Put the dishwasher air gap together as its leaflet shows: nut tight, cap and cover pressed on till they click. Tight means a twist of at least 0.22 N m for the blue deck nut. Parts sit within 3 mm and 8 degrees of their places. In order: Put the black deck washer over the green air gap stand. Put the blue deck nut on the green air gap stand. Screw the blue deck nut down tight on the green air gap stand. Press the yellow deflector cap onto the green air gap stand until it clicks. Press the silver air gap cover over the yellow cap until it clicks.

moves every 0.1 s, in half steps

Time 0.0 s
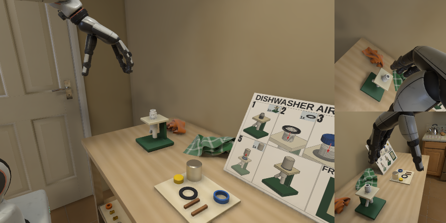C517 R441516456500600500584500553136t521485675i530648677m506649678r482650673l460647646e389476336

R501498498
hold
Ri501500500m501500500r500485502l500497502
Ri503500500m502500500r501441491l502469509
Rm503500500r502417458l509424494
Ri502501500r503433425l510416454
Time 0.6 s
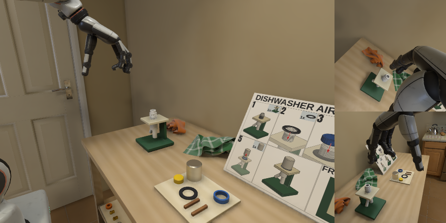C517 R441516456500600500585500553136t521485675i533648677m508649678r484571644l467584648e389476336

Rr502472437l506449436
Rr501496469l501488453
Rr501500493l500501483
Ri501499500r501500497l501501493
R513506492t500506502i501494501m500494500r500500498l501501495
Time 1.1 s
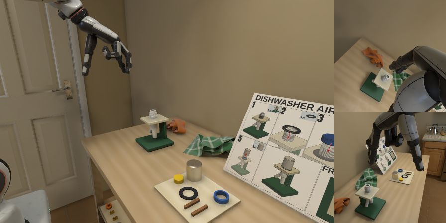C517 R441516456500600500584500554136t521484675i533644678m509649678r486557595l470555587e389476336

R535514484500502500500t500511501i500490500m500488500
R560524475t500511501i500494499m500488500
R577532468502504501500t500511500i500496498m500488500
R590534461t500511500i500494499m500488500
R596532461501504498500t500512500i500489500m500488500
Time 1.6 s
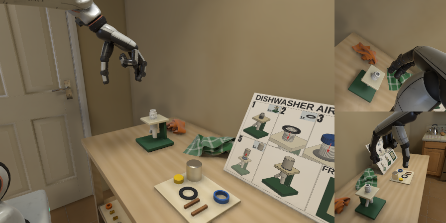C517 R460524448499600500586501552105t522504677i533631678m509628678r486557594l470555585e387476336

R598532462501506498500t500511500i500489500m500488500
R598534462t500511500i500489500m500488500
R596536457501504498500t500510500i500489500m500488500
R590534453499506496500t500509500i500489500m500488500
R585534445499506496500t500509500i500488500m500495500
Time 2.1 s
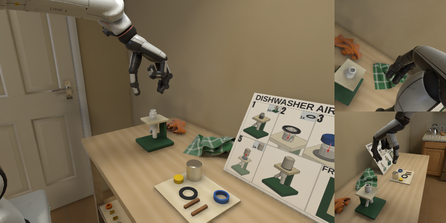C517 R486534437499600499588501548069t522520677i533612678m509609678r486557594l470555585e389476341

R577534436501504498500t500509500i500495500m500495500
R570538426501506498500t500503500i500495500m500496500
R560538418t500503500i500497500
R545534411499504496500i500498500
R537534405499506496500t500509499i500495499m500496499r500501497l500500498
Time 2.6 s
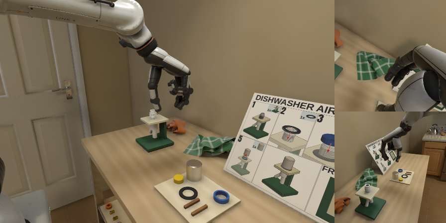C517 R503544415499600500589501545056t522527677i533605678m509604678r486557594l470555585e388476342

R533534403t500502500i500498500m500499500r500500499l501500500
R535530402498504499500i500501500m500501500r500500501l500500501
R537528403498506499500i500502500
R536530400
R533536403498504499500
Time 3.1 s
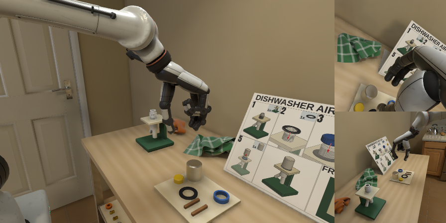C517 R513553389499600500591500541054t521529677i533604678m509604678r486557594l469555585e385476342

R528544412498504499500
R520550437498504499500
R508552469
R501538492
R500518500
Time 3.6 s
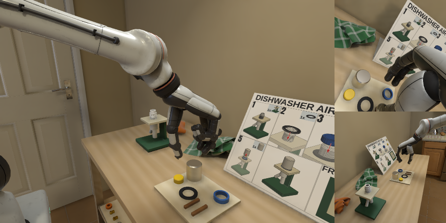C517 R516565377499600500592501539054t521529677i533604678m509604678r486557594l469555585e389476343

hold
hold
hold
hold
R494526500
R492556499
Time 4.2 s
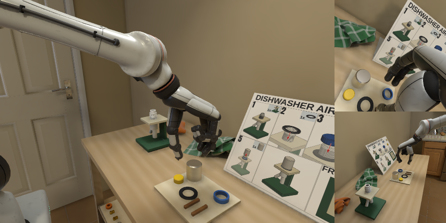C517 R516567377499600500592501539054t521529677i533604678m509604678r486557594l469555585e389476344

R492578499
R492586498
R494588498
R499578497
R499558497
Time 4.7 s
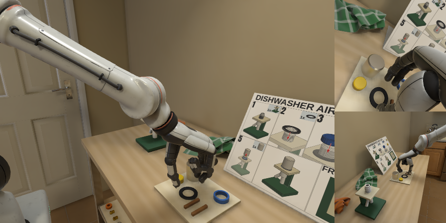C517 R515589377499600500592501540054t521529677i533604678m509604678r486557594l469555585e397476345

R497538497
R497518497
R498506499
hold
hold
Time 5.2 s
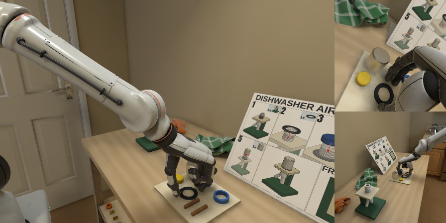C517 R515595377499600500592501539054t521529677i533604678m509604678r486557594l469555585e400476345

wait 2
R501500498
R501502496
R503506497
R501508498
R500508500
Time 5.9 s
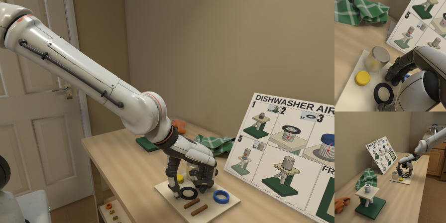C517 R515596377499600500592501539054t522529677i533604678m509604678r486557594l469555585e401476345

R498498499
hold
hold
hold
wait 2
Rt500504500i500498500m500498500
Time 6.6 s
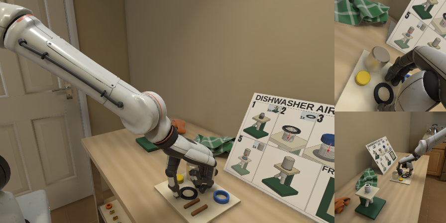C517 R515596377499600500592501539054t522529677i533604678m509604678r486557594l469555585e400476345

Rt500506500i500496500m500495500
Rt500506500
Rt500505500i500496500m500495500
Rt500504500i500496500m500496500
Rt500504500i500496500m500495500
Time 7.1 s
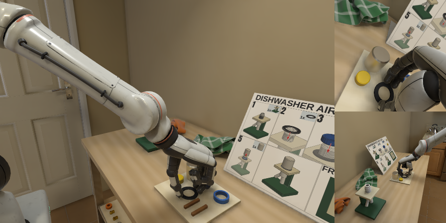C517 R515596377499600500592501539040t522536677i533598678m509597678r486557594l469555585e400476345

Rt500505499i500496500m500495500
Rt499505500i500496500m500501500
Rt499505500i500496501
Ri500496500
Rt500506500i500494500
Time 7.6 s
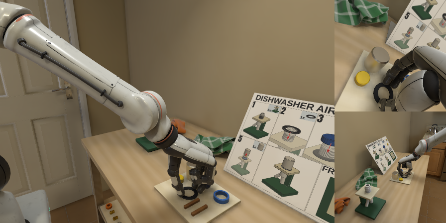C517 R515596377499600500592501539033t521541677i534593679m509598678r486557594l469555585e400476345

Rt500506499i500493499
Rt500506500i500493500
R498504499t500503499i500497499m500499500
R498504499500500500500t501507498i499496498m500498499r500500498l501500498
Rt501510497i499495498m500496499r500500496l501501496
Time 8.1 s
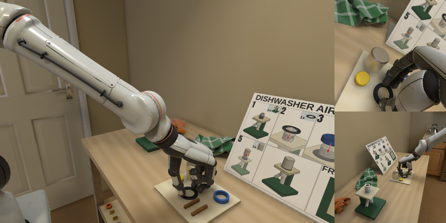C517 R515596377500600500592500539030t520543677i534592678m509596677r486557593l470556584e400476345

Rr500500496
Rr500500496l501501496
Rr500500496l501501496
hold
Rr500501496l500501497
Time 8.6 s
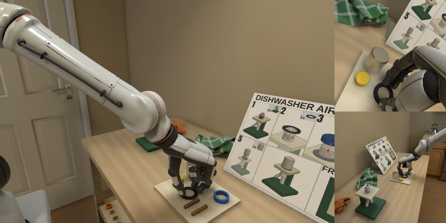C517 R515595377500600500592500539030t520543677i534592679m509596678r486557586l470557578e400476345

hold
Rr500501496l500501497
hold
Rr500501497l500501497
R498500499
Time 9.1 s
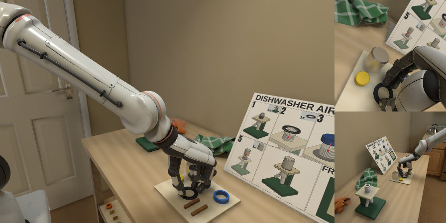C517 R515595377500600500592500539030t520543677i534592679m509596678r486559581l469559573e400476345

R498486499r499502498l500501498
R499464502
R498440512500498500500
R493424523500496500500
R487418540500494500500
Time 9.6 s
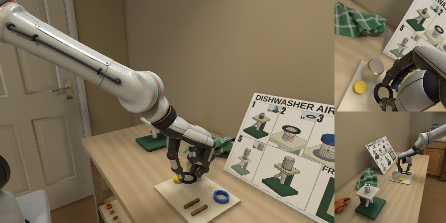C517 R514582380500600500591500541029t520543677i534592679m509596678r486560580l469560572e394476344

R482420555500492500500
R477434572499492502500
R471450585499494502500
R465462590502494501500
R461466590502492501500
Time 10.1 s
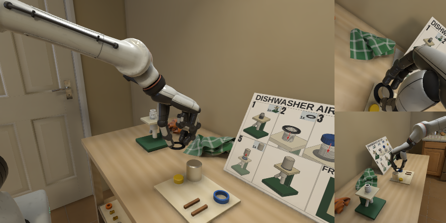C517 R506567402500600499588500547028t520544677i534593679m509594677r486560580l469560572e388476342

R463464589502492501500
R467466590502492501500
R471468591502492501500
R470470595502492501500
R466470592501494503500
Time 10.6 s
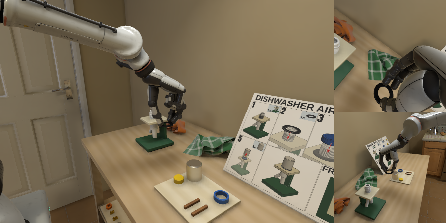C517 R498558428500600499585500553028t520544677i534593679m509594677r486560580l469560572e390476343

R465470590504494501500
R468468588504492501500
R471468591502492501500
R473468592502492501500
R473466592502492501500
